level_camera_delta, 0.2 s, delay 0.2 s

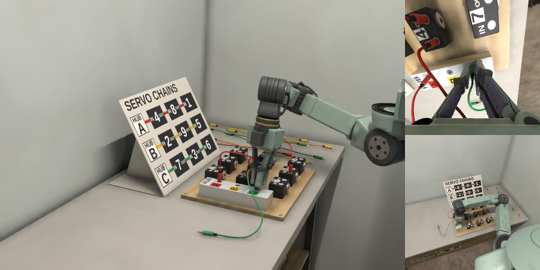R 170 522 1261, -10 99 -10, 77 1 -64, 9. Base. Camera 604, 1 30 95, 100 -3 0

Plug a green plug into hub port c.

R500501500501500499496 B500500500
